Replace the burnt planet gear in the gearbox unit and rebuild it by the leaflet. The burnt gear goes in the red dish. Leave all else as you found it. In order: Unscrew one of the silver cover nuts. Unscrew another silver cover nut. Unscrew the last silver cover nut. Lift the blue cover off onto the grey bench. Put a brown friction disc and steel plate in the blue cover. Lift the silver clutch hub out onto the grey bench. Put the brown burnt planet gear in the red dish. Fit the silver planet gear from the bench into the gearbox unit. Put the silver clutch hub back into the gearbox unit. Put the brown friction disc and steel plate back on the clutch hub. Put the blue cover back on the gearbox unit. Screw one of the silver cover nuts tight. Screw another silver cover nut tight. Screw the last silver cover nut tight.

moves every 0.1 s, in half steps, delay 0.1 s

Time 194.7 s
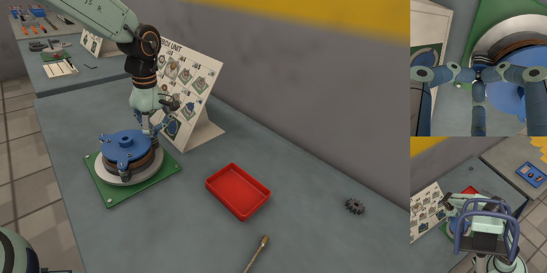C539 R466595371500600500408500460011t500486633i512506633m489507633e421487312

R500500500500614500500
R500500500500614500500
R500500500500614500500
R500500500500614500500
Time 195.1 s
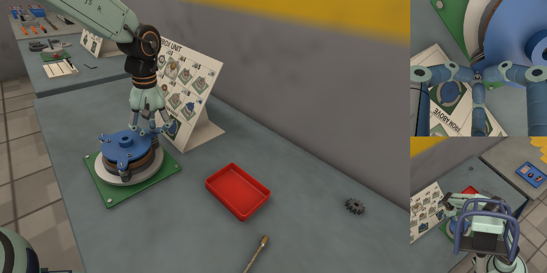C539 R466595371500600500410500543015t500485633i513507633m487508633e421487312

R502500500500614500500
R502500502500614500500
R502498502500614500500
R500498500500614500500
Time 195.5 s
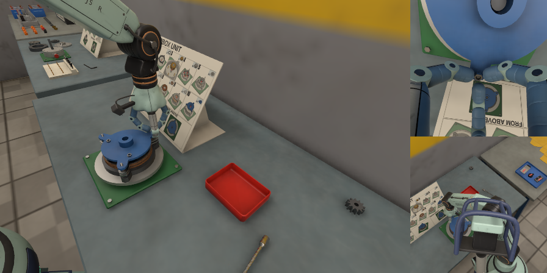C539 R466595371500600500474500597015t500485633i513507633m487508633e421487312

R500500498500612500500
R500500500500612500500
R500500502500614500500
R498500500500616500500
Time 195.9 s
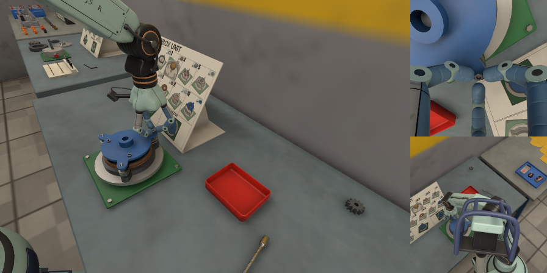C539 R466595371500600500556500583015t500485633i513507633m487508633e421487312

R498500500500616500500
R500500500500616500500
R500502500500612500500
R500502500500612500500
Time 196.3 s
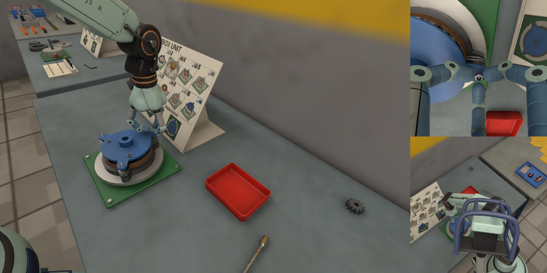C539 R465595371500600499599500511015t500485633i513507633m487508633e421487312

R500500498500614500500
R502500498500616500500
R502500500500614498500
R500500500500614498500
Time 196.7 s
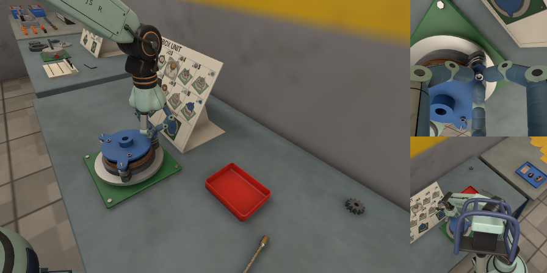C539 R466595371500600499573500431015t500485633i513507633m487508633e421487312

R498500500500604500500
R498500500500568500500
R500500500500524500500
hold
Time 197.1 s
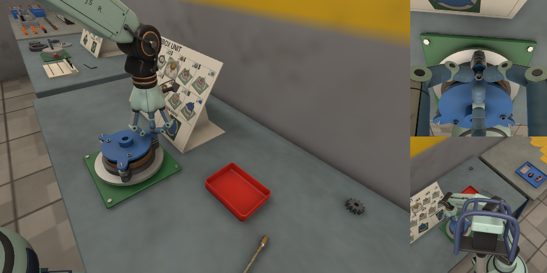C539 R465595371500600499520499402015t500485633i513507633m487508633e421487312

hold
Rt500505500i495498500m504498500
hold
Rt500505500i495498500m504497500
Rt500505500i495497500m504497500
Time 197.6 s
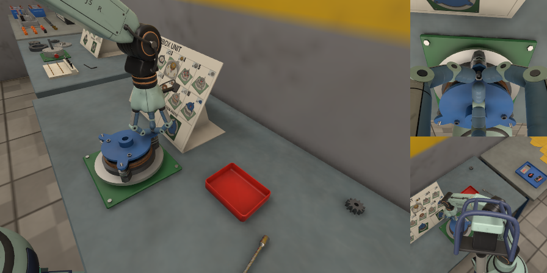C539 R465595371500600499520500402009t500488633i510506633m489507633e421487312

Rt500501500i500499500m504497500
Rt500499500m505498500
R500502500500474500500t500502498i497498497m502499498
R500502502500428500500t500504497i494497496m504498496
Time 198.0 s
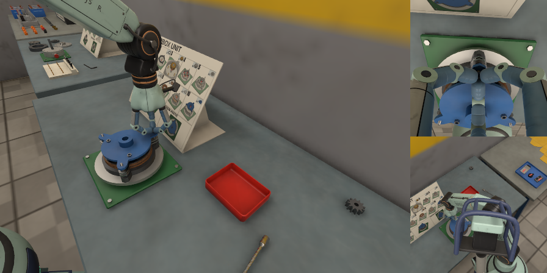C539 R465595371500600499520500402005t500490633i510506634m492504634e421487312

R502502502500396500500t500505497i493496495m505498495
R502500502500384500500
R502500502500384500500m506497496
R502500502500386500500
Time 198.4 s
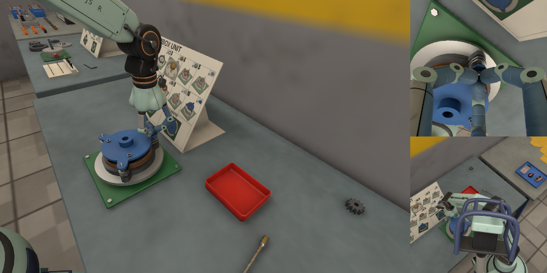C539 R465595371500600499578499437004t500490633i509506633m491505633e421487312

R500500502500384500500
R500500500500386500500
R500500500500384502500
R500500502500382502500
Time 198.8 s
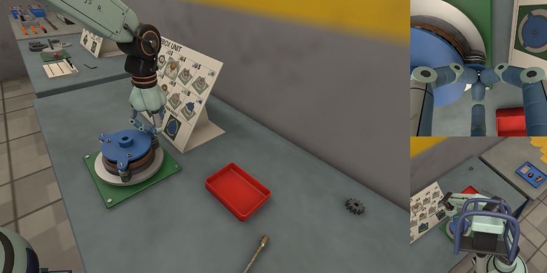C539 R466595371501600500598499518004t500490633i509506633m491505633e421487312

R500500502500382500500
R498500500500386500500
R498500500500384500500
R500500500500382500500
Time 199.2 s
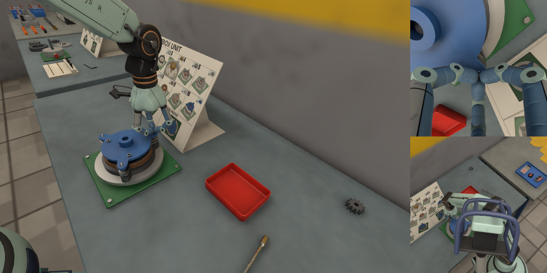C539 R466595371500600500559500581004t500490633i509506633m491505633e421487312

R500500500500386500500
R500502500500384500500
R498500500500384500500
R498500500500384500500
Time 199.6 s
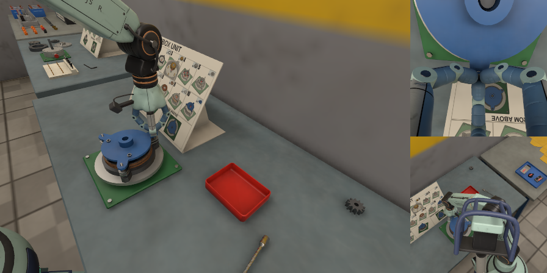C539 R466595371500600501466499594004t500490633i509506633m491505633e421487312

R498500500500384500500
R498500502500384500500
R500500502500386500500
R500500500500386500500
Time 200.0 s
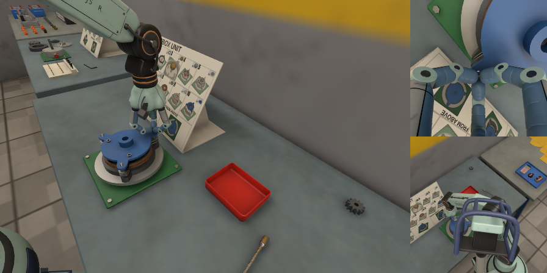C539 R466595371499600500406499533004t500490633i509506633m491505633e421487312

R500500500500386500500
R500500500500384500500
R500496500500424500500
R498488498500496500500
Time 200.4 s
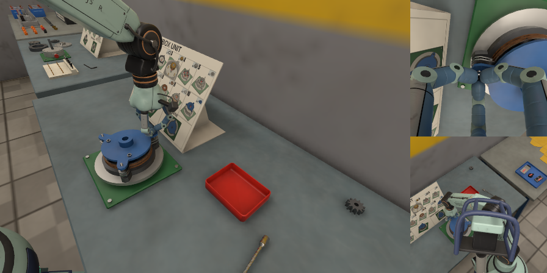C539 R466595372499600500413499450004t500490633i509506633m491505633e421487312

R491484498500558500500i495497497m505498497
R485488495500590500500
R483494495500604500500m505498496
R481496496500604500500i494496496m506497495
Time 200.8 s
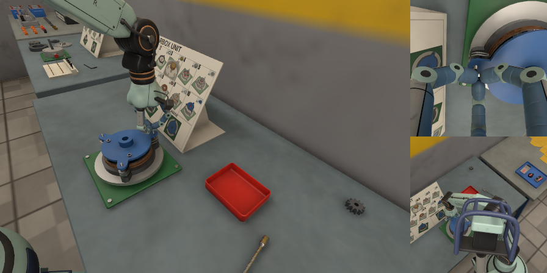C539 R464592371499600500403499476004t500490633i509506633m491505633e420486311

R479500496500604500500
R480502494500606500500
R482504493500604500500m506497496
R485508495498608500500
